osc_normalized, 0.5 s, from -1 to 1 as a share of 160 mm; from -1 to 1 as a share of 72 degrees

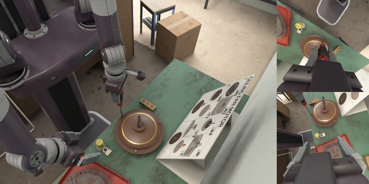R 373 -179 205, 4 57 -82, 100 -7 0, 94. L 318 41 201, 0 -1 -100, -37 93 -1, 33. Base. Camera 679 -282 865, -38 47 -80, 78 63 0

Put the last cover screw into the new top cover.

[0.000, 0.000, 0.000, 0.000, 0.000, 0.000, -1.00, 0.005, 0.014, 0.006, 0.003, 0.004, -0.404, 0.50, 0.000, 0.000, 0.000]
